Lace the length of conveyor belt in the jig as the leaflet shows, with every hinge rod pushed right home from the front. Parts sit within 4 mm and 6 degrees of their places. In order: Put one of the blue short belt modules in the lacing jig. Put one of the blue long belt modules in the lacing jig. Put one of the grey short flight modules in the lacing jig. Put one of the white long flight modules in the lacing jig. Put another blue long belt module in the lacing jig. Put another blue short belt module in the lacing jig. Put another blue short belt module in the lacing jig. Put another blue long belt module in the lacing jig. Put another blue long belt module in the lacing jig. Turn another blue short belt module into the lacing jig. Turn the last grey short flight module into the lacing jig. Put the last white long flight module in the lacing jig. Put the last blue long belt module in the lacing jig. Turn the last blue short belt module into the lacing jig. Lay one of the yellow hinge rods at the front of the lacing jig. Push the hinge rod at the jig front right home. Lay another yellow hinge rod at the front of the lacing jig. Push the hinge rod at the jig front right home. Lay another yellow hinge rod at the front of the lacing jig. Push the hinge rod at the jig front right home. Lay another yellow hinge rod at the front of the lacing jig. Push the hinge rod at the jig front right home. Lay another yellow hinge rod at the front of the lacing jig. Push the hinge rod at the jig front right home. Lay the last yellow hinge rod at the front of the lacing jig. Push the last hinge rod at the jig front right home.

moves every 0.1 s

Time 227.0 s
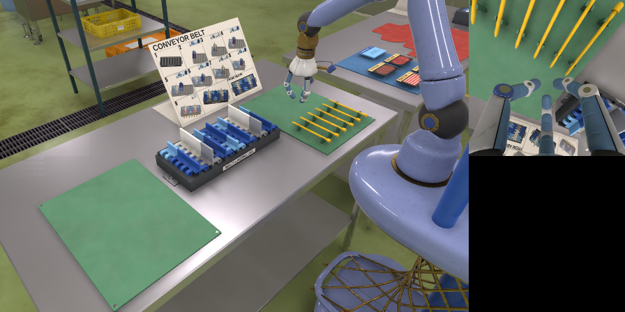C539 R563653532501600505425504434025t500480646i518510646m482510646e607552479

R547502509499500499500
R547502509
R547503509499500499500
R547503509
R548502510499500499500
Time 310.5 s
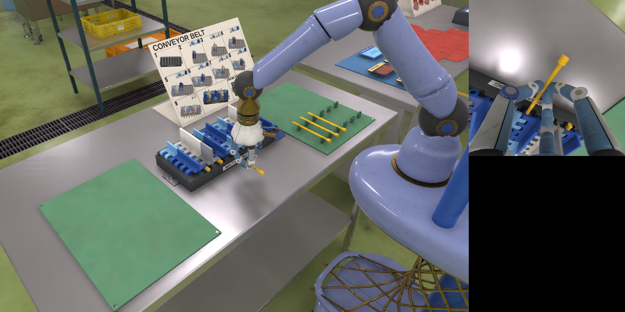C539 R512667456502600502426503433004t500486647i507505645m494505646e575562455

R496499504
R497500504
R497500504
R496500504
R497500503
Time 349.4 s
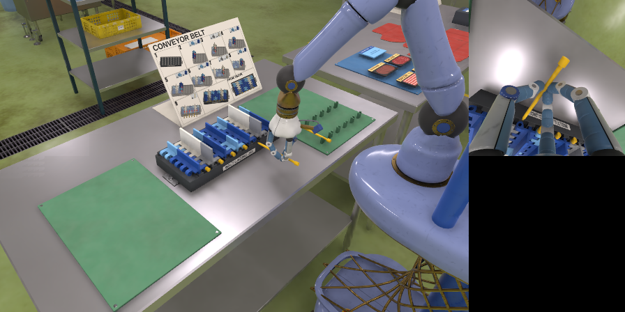C539 R539667466501600503426502433004t500487646i507505645m494505645e592551457

R498499502502500502500
R497499503502500502500
R497499503502500501500
R497500504
R496500504
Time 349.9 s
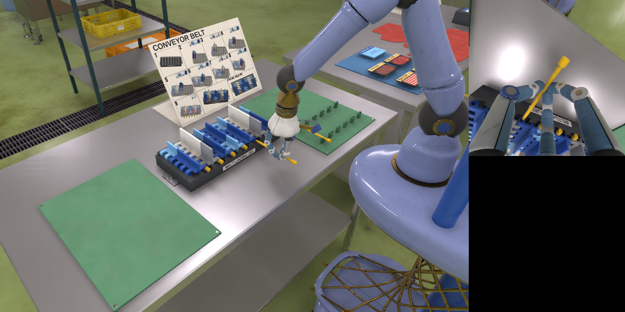C539 R538667467499600506426503433004t500487646i507505645m494505645e592551456

R496500504
R497500504
R497499504
R496499504
R496500504
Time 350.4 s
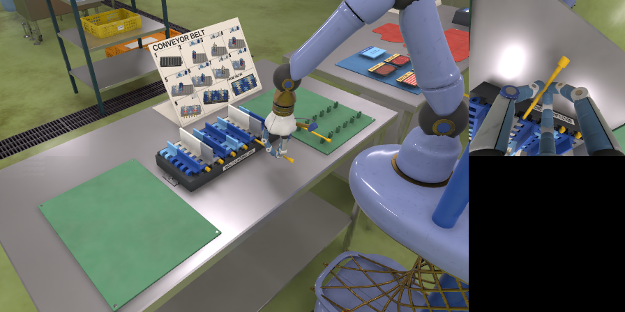C539 R536667469499600506426503433004t500487646i507505645m494505645e590551457

R497500504
R497500504
R497500504
R496500504
R496499504
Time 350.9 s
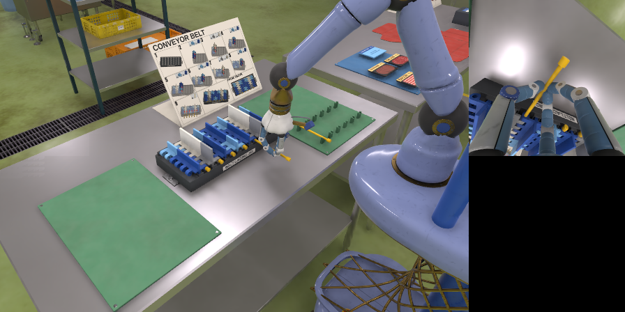C539 R534667471499600506426503433004t500487646i507505645m494505645e589552459

R496499504
R496500504
R496500504
R497500504
R497500504
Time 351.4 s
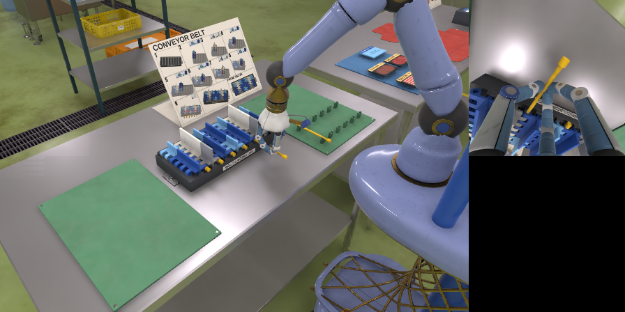C539 R531667474499600506426503433004t500487646i507505645m494505645e588553460

R497500504
R496499504
R496499504
R496500504
R496500504
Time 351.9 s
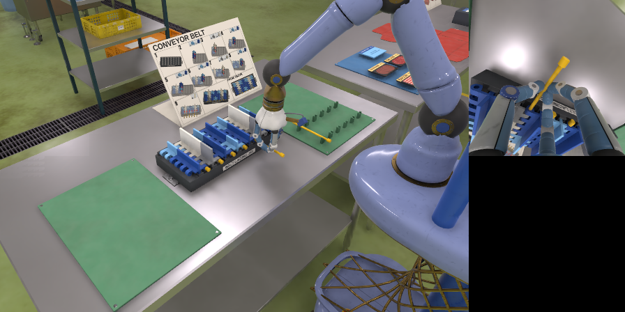C539 R529667476499600506426503433004t500487646i507505645m494505645e587554461

R496500504
R498500503
hold
R500499500
hold
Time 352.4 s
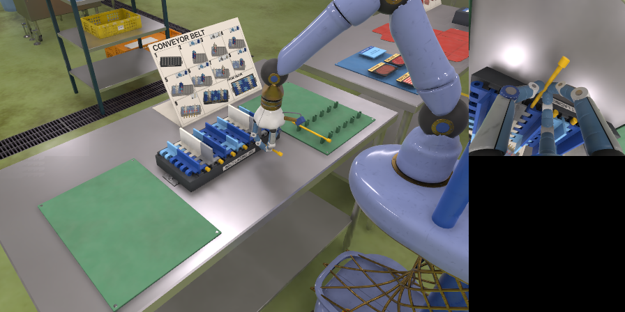C539 R528667477499600506425503433004t500487646i507505645m494505645e586555462

hold
Rt500504498i498498498m503498498
Rt500501500i499500500m501500500
Rt500499500i501500500m499500500
Rt500498500i501501500m498500500
Rt500498500i502501500m498501500
Rt500497500i503501500m497501500
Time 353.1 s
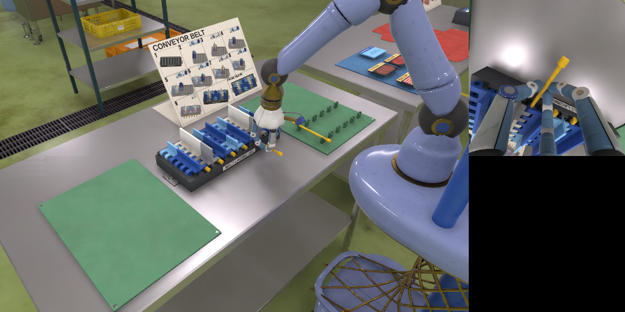C539 R528667477499600506426503433008t500484647i508507645m492506646e586555462

Rt500496499i506502500m493503500
Rt500498500i506502501
Rm495502501
Ri503501501m497501501
hold
hold
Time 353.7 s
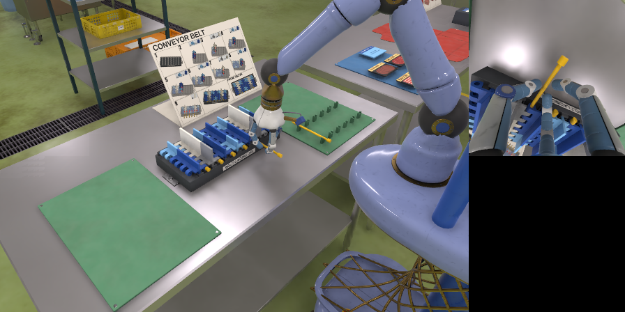C539 R528667477499600506426503433020t500481647i515509646m485509646e586555462

R500494500
R501487499t500501500
R504484497500499501500
R507486494501498501500t500503500i498499500m502498500
R511491490505494502500t500503499i498498499m502498499
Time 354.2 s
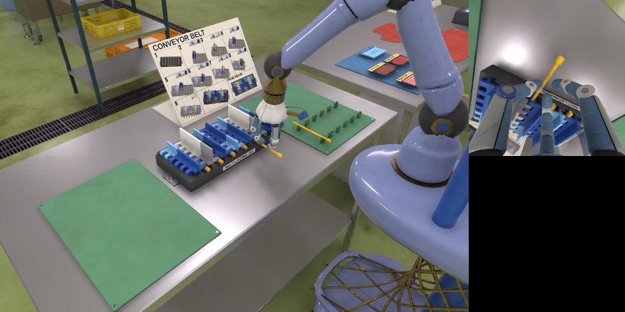C539 R530661476497600506427502432019t500483647i515509647m485509647e590552460

R513495487508489503500t500508496i491494495m509494495
R514498486508487504500t500505500i497498500m504498500
R515500486508487504500
R515500486509488504500t500501502i500500503m500500503
R515500486509487504500t500504501i497499501m503499501
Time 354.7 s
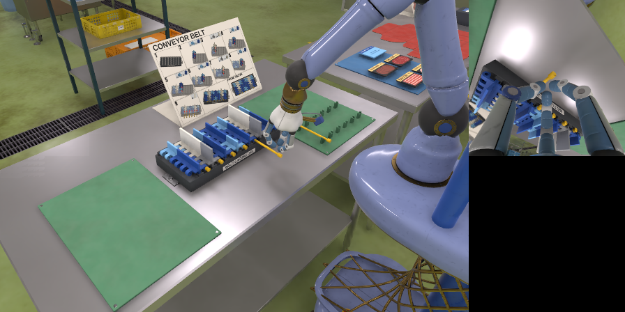C539 R537660469487597520443509418008t500489647i511506646m489506646e600546451

R515500486509487504500t500505500i496498500m504498500
R514502488509488504500t500506500i495497500m505497500
R512507489509488504500i495497500m505497500
R509513492509488504500t500503499i497498499m503498499
R505516495506491502500t500510495i489494493m511493493
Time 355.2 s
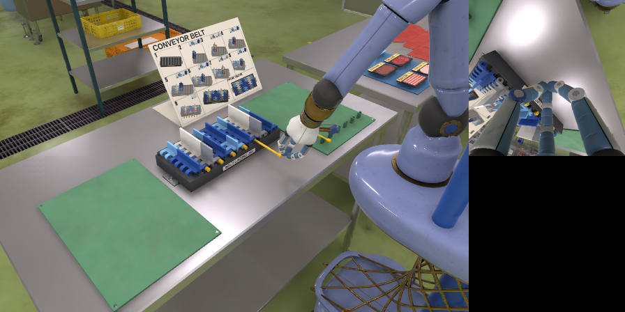C539 R543663464473591531462520410000t500493648i507504648m493504648e604544444

R502516498503496501500t500514492i483490489m517490489
R499512502t500524484i472484477m528483476
R497506504t500524484i472483477m528483476
R497502503
hold
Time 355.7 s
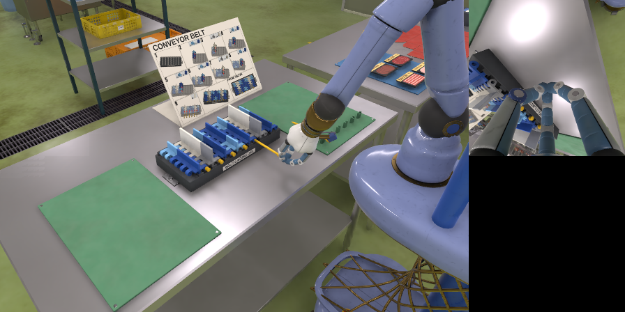C539 R542668464471590533465522409000t500495647i505504647m495504647e599546442

Ri473484477
hold
hold
R499499501
R498499503
R497500504
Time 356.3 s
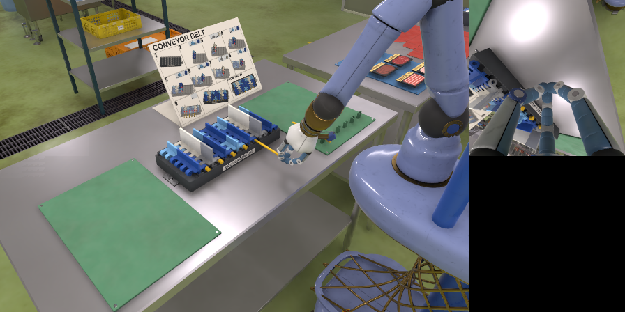C539 R542668465471590533465522409000t500495647i505504647m495504647e599546443

R496500504
R496499504
R497499504
R496499504
R496499503
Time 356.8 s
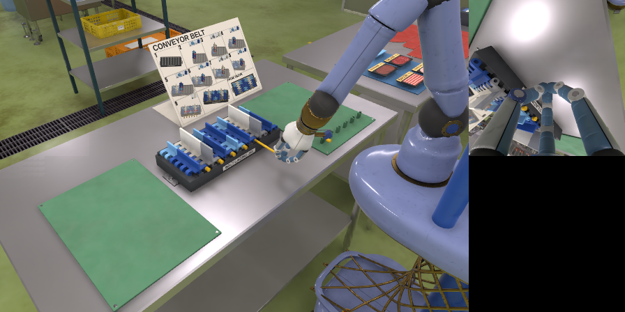C539 R539668467471590533465522409000t500495647i505504647m495504647e598547444

R496499503
R496500504
R496500504
R497499504
R497499504
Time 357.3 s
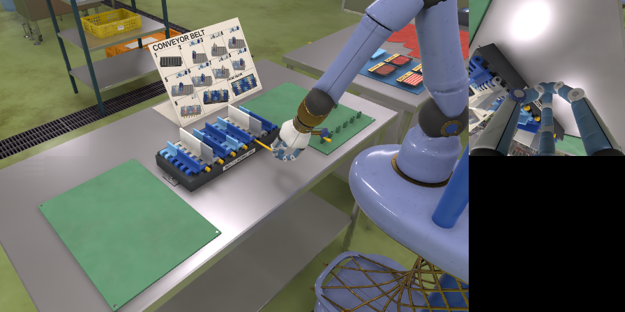C539 R538668469471590533465522409000t500495647i505504647m495504647e597547445

R496499504
R496499504
R497499504
R497500504
R496500504
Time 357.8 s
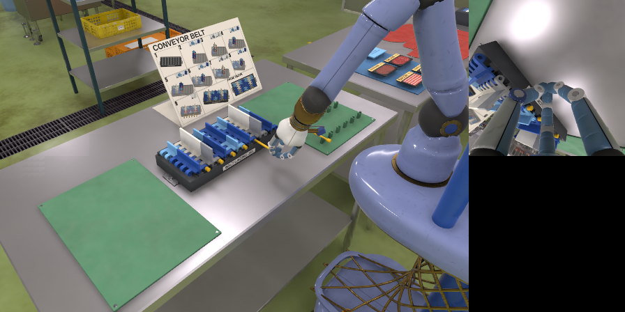C539 R536668471471590533465522409000t500495647i505504647m495504647e596548446

R496499504
R496499504
R497499504
R497499504
R496499504
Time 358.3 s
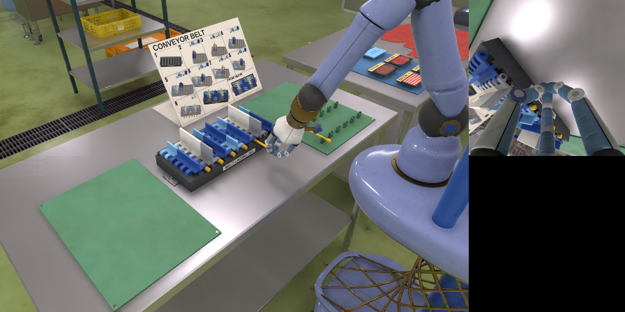C539 R533667473471590533465522409000t500495647i505504647m495504647e595548447

R496500504
R496500504
R497499504
R497499504
R496500504
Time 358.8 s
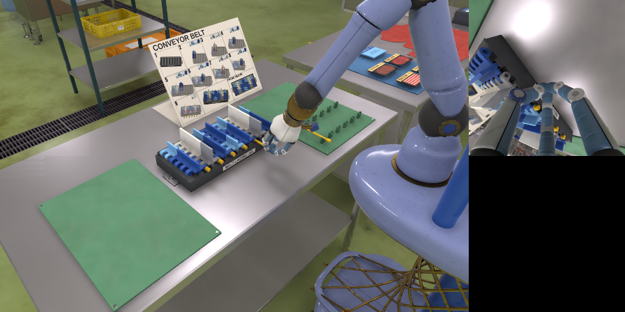C539 R531667475471590533465522409000t500495647i505504647m495504647e594549448

R496500503
R496499503
R497499504
R497500505
R496500504
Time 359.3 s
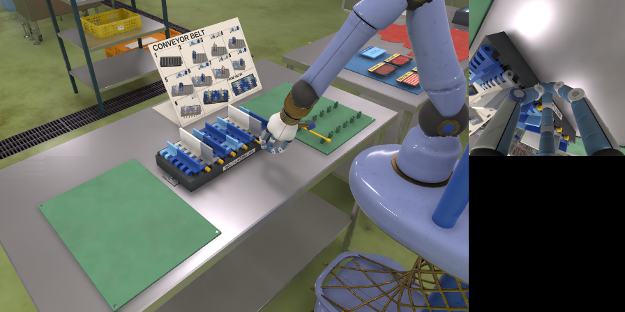C539 R529667478471590533465522409000t500495647i505504647m495504647e592549449

R496500504
R497500504
R497500504
R496500504
R496500504
